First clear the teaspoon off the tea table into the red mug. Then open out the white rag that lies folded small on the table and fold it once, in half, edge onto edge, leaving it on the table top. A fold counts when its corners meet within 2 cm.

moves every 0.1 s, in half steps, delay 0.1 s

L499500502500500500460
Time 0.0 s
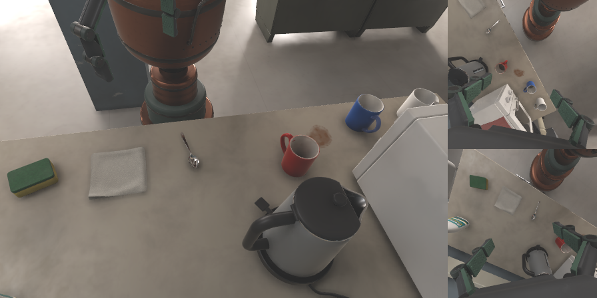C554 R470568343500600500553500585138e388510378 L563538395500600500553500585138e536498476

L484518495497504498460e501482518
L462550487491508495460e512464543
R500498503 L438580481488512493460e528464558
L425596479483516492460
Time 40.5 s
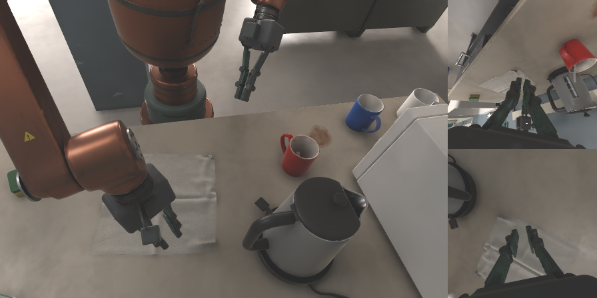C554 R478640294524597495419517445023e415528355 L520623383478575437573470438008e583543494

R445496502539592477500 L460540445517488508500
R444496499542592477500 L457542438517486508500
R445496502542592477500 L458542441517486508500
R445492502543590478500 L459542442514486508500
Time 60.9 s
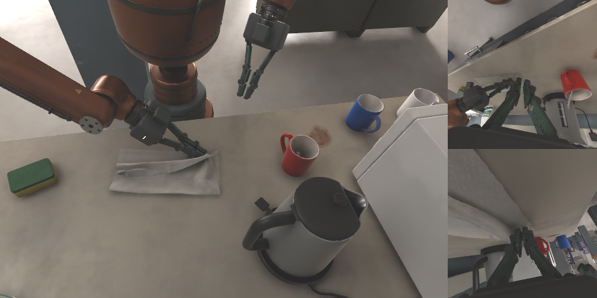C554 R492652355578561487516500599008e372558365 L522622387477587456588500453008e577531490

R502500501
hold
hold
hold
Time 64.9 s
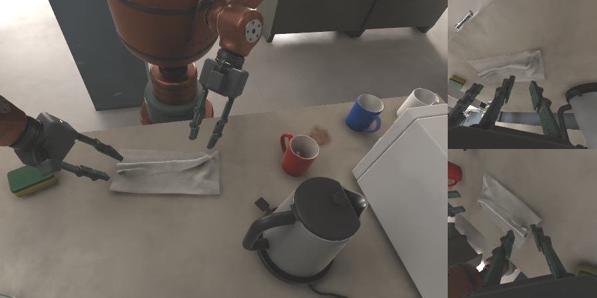C554 R439643336544587523444547432045e352575388 L494634352474584452588501453040e553547461

R531500494517552552500e555440431 L432542415
R529502492510556552500e565434432 L445554431493500502500
R527502491504558552500 L458568446
R529506492498560550500 L470570458
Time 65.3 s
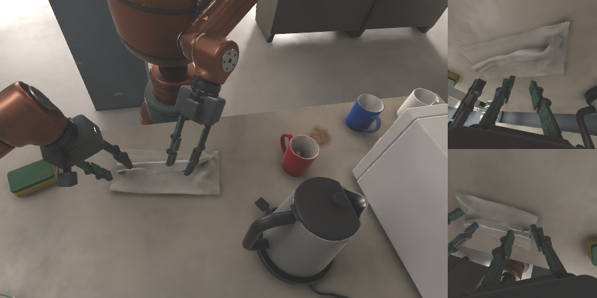C554 R444644334522595522413529460045e362562374 L482642338472582450588501453040e535559451

R531522494493558543500 L482550475496498499500
R529540492490552538500
R518536494493534525500
L503500500
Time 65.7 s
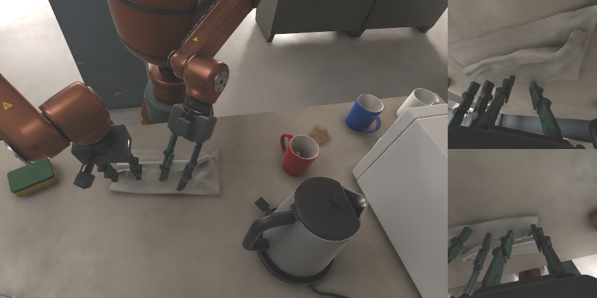C554 R450649333500599514400501494045e383542361 L479650333473581449588500453040e526569448

hold
hold
hold
hold
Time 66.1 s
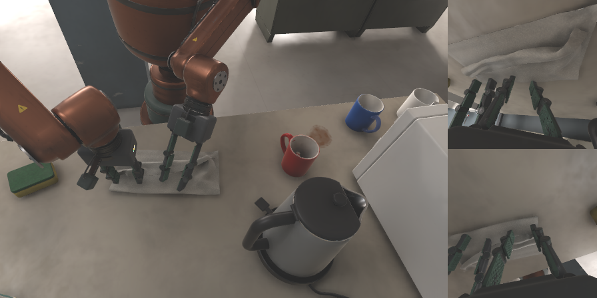C554 R449650332499599514400500496045e384542360 L479650333473581448588500453040e526569448

L502498501
L500500500
L500506500
L500512500
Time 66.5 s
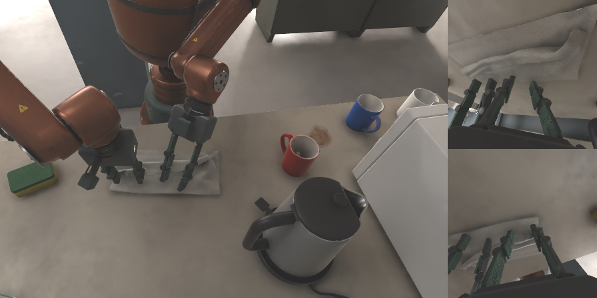C554 R450650332499599514400500496045e384542360 L479651333473581448588500453040e525569448

L502514501
L502512501
L502512501
L500510500
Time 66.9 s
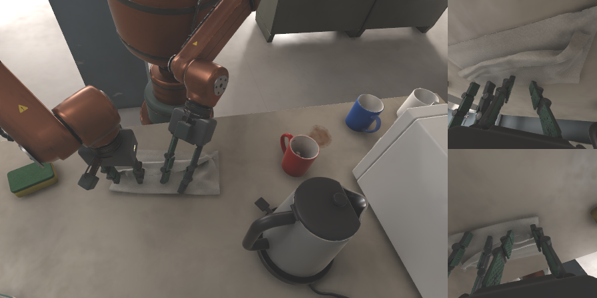C554 R450650332499599514400500496045e384542361 L479653333473581448588500453040e525571448

hold
L499498502
hold
hold
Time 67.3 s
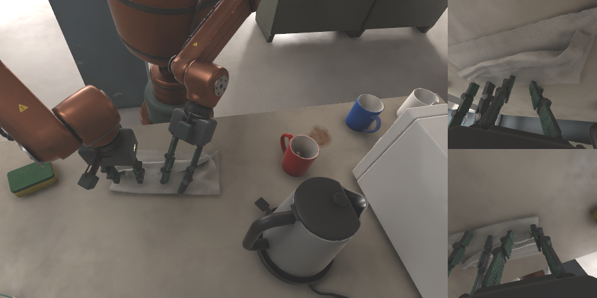C554 R450650333499599514400500496045e384542361 L479653333473581448588500453040e525571448

L502500501
hold
hold
R502506501 L499504502
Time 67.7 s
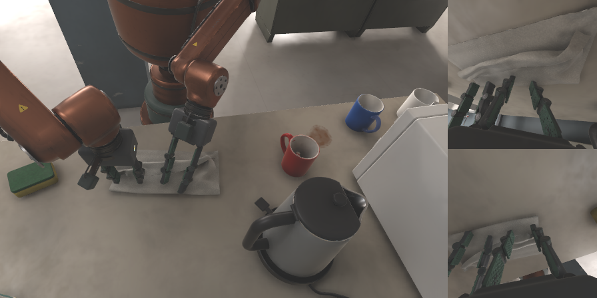C554 R450650332499599514400500496045e384542361 L479653333473581448588500453040e525571448

R500512503 L500508503
R499516504
R498514509
R498510519
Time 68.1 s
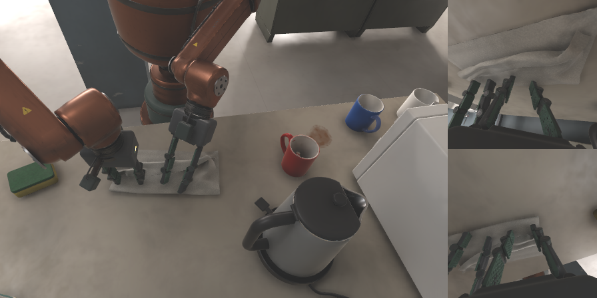C554 R450652333499599514400500496045e386540360 L479653333472581448588500453040e525572449

R499506530
R497502539
R498500544
R495500547
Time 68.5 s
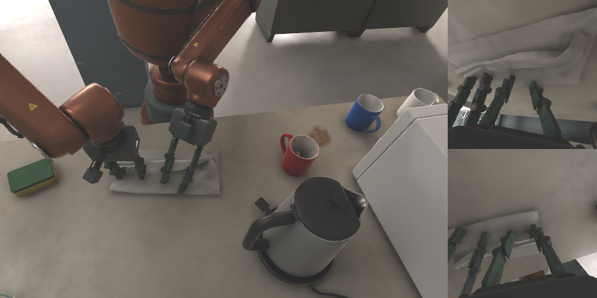C554 R449653338499599514400500496045e383543361 L479653333472581448588500453040e525572449

R495500547
R497498546e470524515
R497498546e470532515
R497500546e470530515
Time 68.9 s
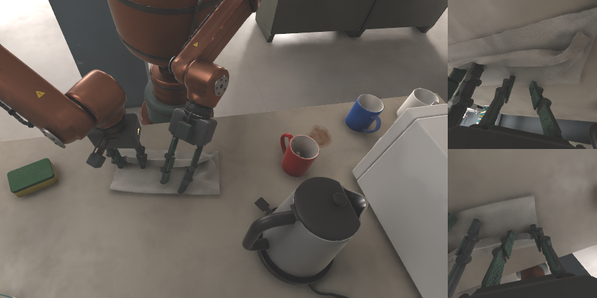C554 R449653347499599513400500496045e377547364 L479653333472581448588500453040e525572449

R497500546
R497500546
R496500543
R498498532
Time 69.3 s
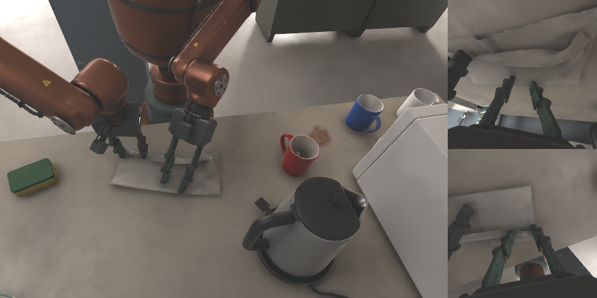C554 R448653355500599513400500496045e372552366 L479653333472581448588500453040e525572449

hold
R499500504
hold
hold
